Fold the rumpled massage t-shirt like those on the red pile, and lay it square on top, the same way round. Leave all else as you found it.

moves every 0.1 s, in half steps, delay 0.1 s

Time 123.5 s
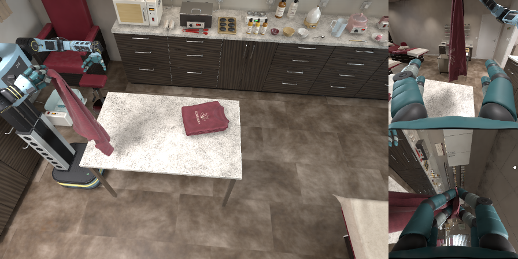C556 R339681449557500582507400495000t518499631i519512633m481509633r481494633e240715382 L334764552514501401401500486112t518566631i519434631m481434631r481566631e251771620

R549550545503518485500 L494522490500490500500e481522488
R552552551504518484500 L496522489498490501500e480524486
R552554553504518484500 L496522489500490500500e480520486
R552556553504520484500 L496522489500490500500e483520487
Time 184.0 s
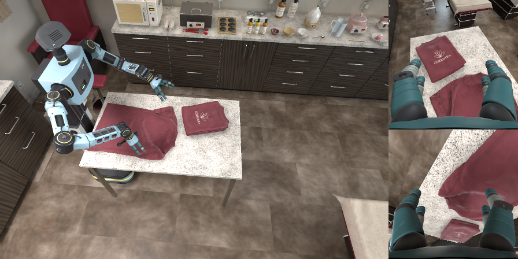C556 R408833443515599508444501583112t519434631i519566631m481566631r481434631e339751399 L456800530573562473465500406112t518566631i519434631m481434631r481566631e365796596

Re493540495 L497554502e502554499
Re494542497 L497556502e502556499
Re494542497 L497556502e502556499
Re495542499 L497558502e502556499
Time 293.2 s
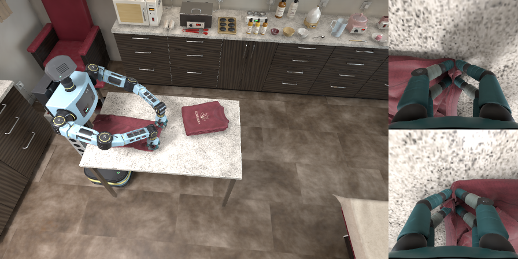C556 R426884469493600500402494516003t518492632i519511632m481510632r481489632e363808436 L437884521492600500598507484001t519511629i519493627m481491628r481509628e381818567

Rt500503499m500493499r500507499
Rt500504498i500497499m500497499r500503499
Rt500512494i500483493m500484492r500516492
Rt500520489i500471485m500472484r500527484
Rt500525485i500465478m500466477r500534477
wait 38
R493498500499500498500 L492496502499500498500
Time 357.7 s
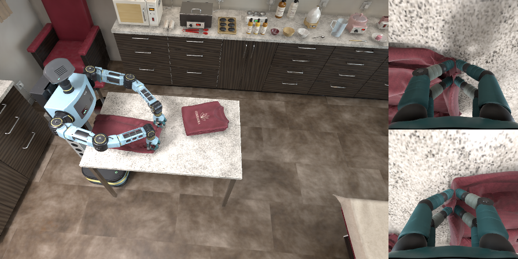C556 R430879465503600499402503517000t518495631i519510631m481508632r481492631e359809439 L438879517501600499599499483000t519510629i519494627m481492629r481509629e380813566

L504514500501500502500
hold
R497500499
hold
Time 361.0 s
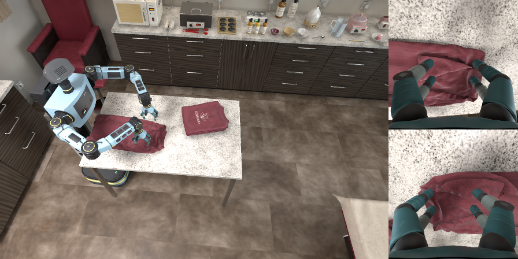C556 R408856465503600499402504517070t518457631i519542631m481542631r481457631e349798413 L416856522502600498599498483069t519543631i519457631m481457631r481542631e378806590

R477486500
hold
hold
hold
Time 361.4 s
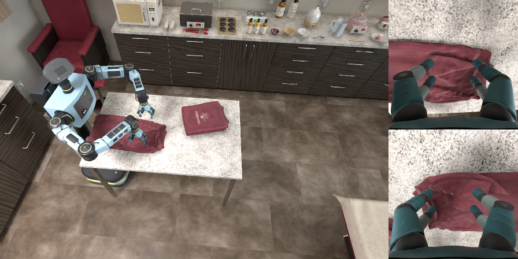C556 R404854465502600499402502517070t518457631i519542631m481542631r481457631e348798412 L413854523500600499599500483069t519543631i519457631m481457631r481542631e378806591

hold
R493504504500492500500t500502500i500496500m500497500r500504500 L496500500500504500500t500498500i500504500m500504500r500496500
R489508509498484501500t500506500i500490500m500491500r500509500 L494500501500510500500t500494500i500510500m500510500r500490500
R485512513499476503500t500502500i500496500m500497500r500503500 L492502502499514498500t500499500i500503500m500503500r500497500
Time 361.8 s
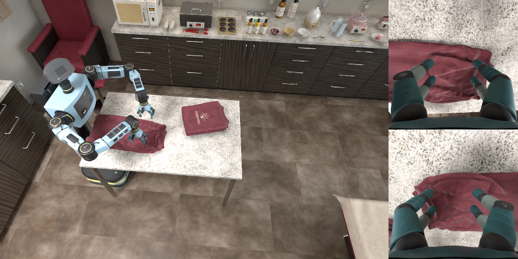C556 R404854465502600499401502515068t518458631i519541631m481542631r481459631e348798412 L413854523499600499598500482067t519542631i519458631m481458631r481541631e378806591

R484514516499470503500t500506499i500491499m500491499r500509499 L490502503499518498500t500495499i500508499m500508499r500493499
R482516520498466501500t500499500i500503501m500503500r500497500 L489502504497520499500t500502500i500496500m500497500r500504500
R480516521498462501500t500501500i500502501m500502500r500499500 L489500504498520501500t500500499i500497500m500498500r500503500
R478516522498460501500i500504500m500503500r500497500 L489500504498522501500t500502500i500496500
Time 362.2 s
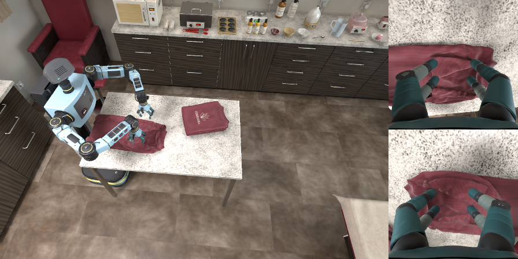C556 R401857468501600498400501498058t518462631i519536631m481536631r481464631e349799413 L411854524500600498596500472059t519539631i519463631m481463631r481536631e377806592

R478518522499458503500t500502500i500501500m500500499r500501500 L489500504499524498500t500499500i500499500m500499500r500501500
R476520523498456501500m500499500r500501500 L487500505499526498500
R476522526498454501500t501500500 L487500505499526498500t500499500i500501500m500501500r500499500
R474524527498452501500t500504500i500493500m500494500r500506500 L487500505497526499500t500496500i500507500m500507500r500493500
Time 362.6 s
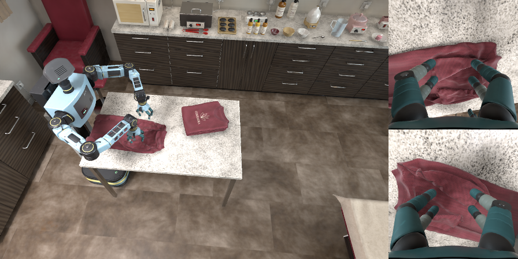C556 R398860471500600497403499477059t518462631i519538631m481538631r481463631e349800414 L410854524500600498592499461062t519539631i519461631m481461631r481539631e377806593

R474524527499452503500t500503500i500496500m500497500r500503500 L487502505497528499500t500497500i500503500m500503500r500497500
R474524527498450504500t500506499i500492499m500492499r500508499 L487502505497528499500t500495499i500507499m500507499r500493499
R474524527497450502500t500503500i500498500m500498500r500502500 L485502506498530501500t500499500i500501500m500501500r500499500
R476524526498452501500t500504499i500494499m500494499r500506499 L484502505500530500500m500499500r500501500
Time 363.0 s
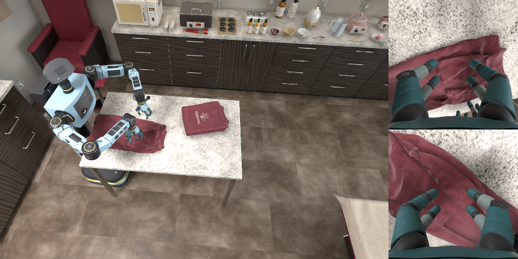C556 R394864476500600496415498447049t519467631i519532631m481533631r481468631e351802416 L408855525500600496583498445053t519535631i519466631m481466631r481534631e376806596

R476524526498452501500t500500501i500499500m500499500r500501500 L484502505499530498500t500499500i500501500m500501500r500499500
R477522525499454503500t500501500r500500501 L484502505499530498500t500499500i500501500m500500501r500501500
R476520523499454503500i500499500m500500501r500501500 L487500505497530499500t500499500i500501500m500501500r500499500
R478520522498458501500t500504499i500494499m500494499r500506499 L487500505497528499500t500496500i500506499m500506499r500494499
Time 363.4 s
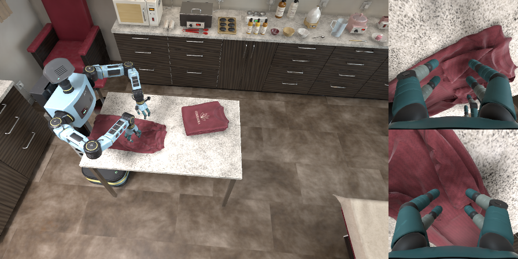C556 R390868480500600495430496428046t519468631i519530631m481530631r481470631e351803418 L406855525500600496574497433052t519534631i519466631m481466631r481534631e375806597

R478518522498460501500t500502500i500499500m500499500r500501500 L487500505497528499500t500497500i500502500m500502500r500498500
R479516519498462501500t500503500i500495500m500495500r500505500 L486502504497528499500t500496499i500506499m500506499r500494499
R481514518498464501500t500500501i500501501m500501501r500499501 L487502505497528499500t500500501i500500501m500500501r500500501
R482512517498468501500t500501500 L488502503500526500500t500497500i500505500m500505500r500495500
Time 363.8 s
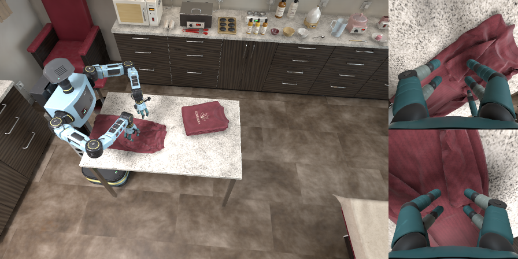C556 R387872484500600494452495412039t519471631i519527631m481527631r481473631e353804421 L404856526499600494560496420044t519531630i519470631m481470631r481530631e374807600

R486512515498474501500r500498500 L488502503500526500500t500500501i500500501m500501500r500500501
R489518509m500501500 L488502503500524500500t500499500m500499500
R492524502500492500500 L489500504497522499500t500499500i500499500m500499500r500501500
R496534500 L489500504497520499500
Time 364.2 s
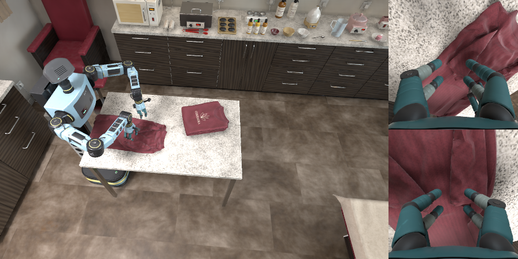C556 R385874486501600493464493407040t519472631i519528631m481528631r481472631e353806422 L403856526499600494548495412043t519530631i519471631m481471631r481529631e374807601

R498538501 L489500504499520498500t500499500i500501500m500501500r500498500
R500538500 L489500504500518500500t500499500r500499500
R500534500 L491500505500516500500
R499524498
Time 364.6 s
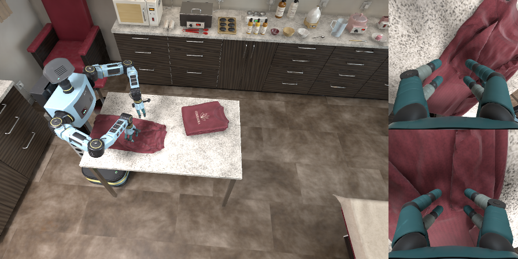C556 R385880487501600493465494406040t519472631i519528631m481528631r481472631e353808423 L401856527498600493539494408041t519529631i519472631m481472631r481528631e373807602

R497512499
hold
L497498499
hold
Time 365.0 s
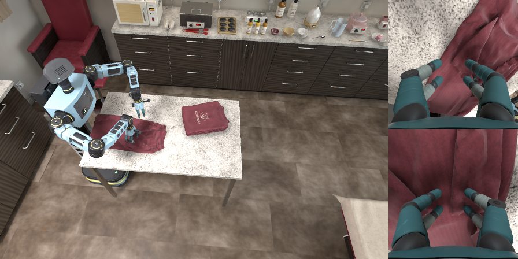C556 R385883486501600493465494406040t519472631i519528631m481528631r481472631e353809423 L401856527498600493535494406040t519529631i519472631m481472631r481528631e373807603

hold
R499500498t500503500i500494499m500494499r500506499
R497500495t500511497i500481495m500481495r500518495
R496500493t500520494i500470488m500470489r500530489
R496500493t500522492i500468485m500468485r500532486
R496500493t500498502i500503503m500503503r500496503
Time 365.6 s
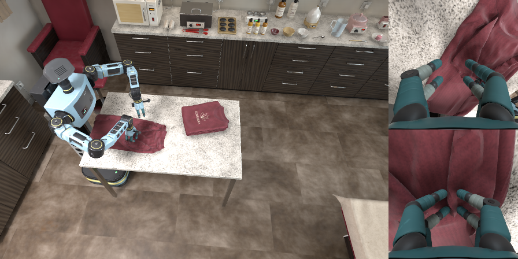C556 R384883486501600493465494406000t519489626i519504624m481508626r481491625e353809423 L401856527498600493535494406040t519529631i519472631m481472631r481528631e373807603

R496500493t500491505
R495500491t500500502i500500503m500497501r500503501
R495500491t500513495i500483492m500481491r500519491
R495500491t500521490i500472484m500472484r500529484
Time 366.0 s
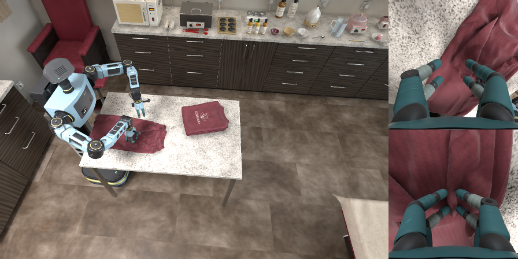C556 R384883485501600493465494406010t519484630i519510629m481512629r481488629e352809422 L401856527498600493535494406040t519529631i519472631m481472631r481528631e373807603

R496500493t500517492i500476486m500476486r500524486
Ri500480488m500476486
Rt500514494
R497500499t500515493
Ri500479487r500524486
Rm500475485
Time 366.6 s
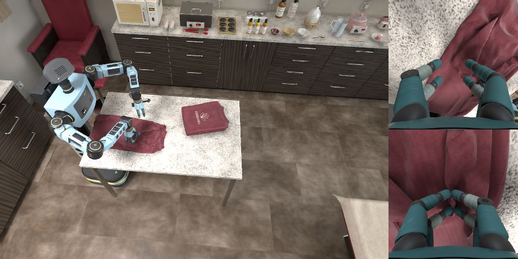C556 R384883484501600493465494406000t519490628i519504627m481508628r481491628e352809421 L401856527498600493535494406040t519529631i519472631m481472631r481528631e373807603

Rt500515493r500525486
hold
Rt500515493i500478486
Rm500474485
hold
Rt500515492r500525485
R500492496503502501500m500474484
R499484491
R501472486504504500500
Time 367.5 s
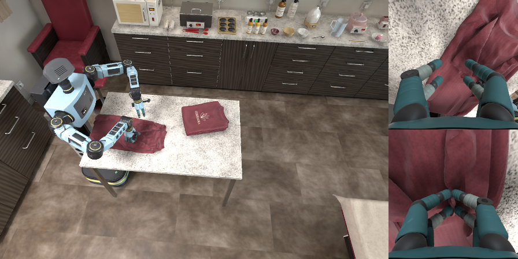C556 R384883483501600493465494407000t519490628i519504627m481508629r481492628e352809421 L401856527498600493535494406040t519529631i519472631m481472631r481528631e373807603

R500466484507506500500
R502460483509508499500 L496504493502502499500
R502456483509510499500 L494510485502504499500
R502450480509510499500 L493516476503504498500
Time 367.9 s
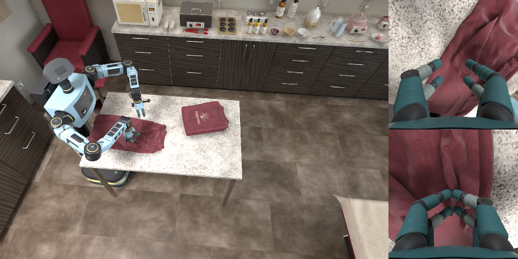C556 R384877481501600497462498408000t519490628i519504627m481508629r481492628e350807417 L401857527498600493534494406040t519529631i519472631m481472631r481528631e373807602

R504448479509510499500 L492518470504506500500
R507444475510510501500 L491522464506506499500
R506444474510510501500 L490524459506508499500
R507444473512512500500 L488526456506508499500
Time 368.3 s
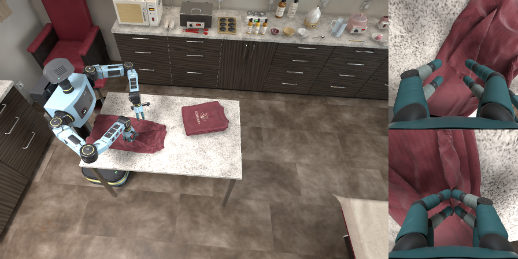C556 R385867477501600504456504410000t519490628i519504627m481508629r481492628e346803410 L399861521498600497530498405040t519529631i519472631m481472631r481528631e376809596

R509444472511512498500 L488528456506510499500
R509444472509512499500 L486528455506510499500
R509444472510510501500e479478475 L486528455508510498500
R510448473510510501500e481480479 L487528457508508498500
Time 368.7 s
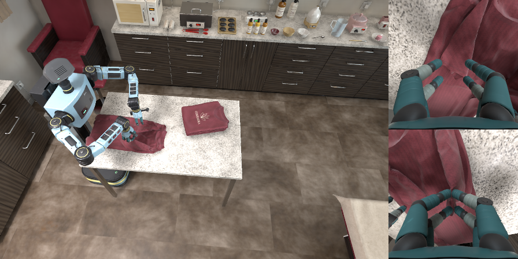C556 R387858472502600510450509414000t519490628i519504628m481508629r481492628e342800405 L398866513498600501525502403040t519529631i519472631m481472631r481528631e378810587

R511452475510510501500e482480481 L488528456506508499500
R510458478509510499500 L489526460506508499500
R509460479509508499500 L488524463506508499500
R508464482507508500500 L491520468504508500500
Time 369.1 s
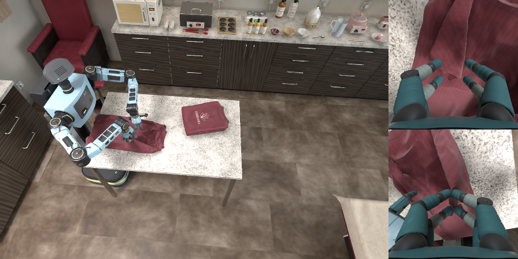C556 R389851468502599515445514418000t519490628i519504628m481508629r481492628e339797402 L396870506499600506521506402040t519529631i519472631m481472631r481528631e379812579

R508468482506506499500t500515493 L491518473504506500500
R504478486 L492520482
R500488493502504499500 L495526491502502499500
R499494498 L496534498
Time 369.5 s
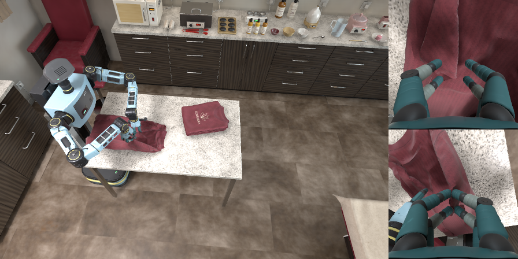C556 R390846466503598518443517420000t519491628i519504628m481508629r481492628e337796400 L395874503499600508518508402040t519529631i519472631m481472631r481528631e379814574

L498540501
L498542501
L497538502
L496526500
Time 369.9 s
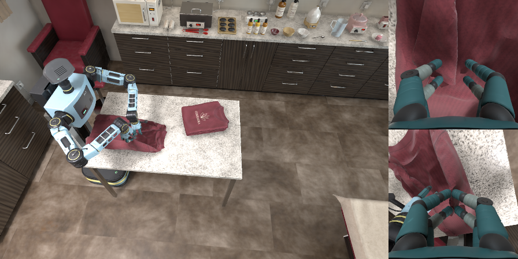C556 R390846466503598518442517420000t519491628i519504628m481508629r481492628e337796400 L395881502499600508518508402040t519528631i519472631m481472631r481528631e379816573

L497514502
hold
hold
hold
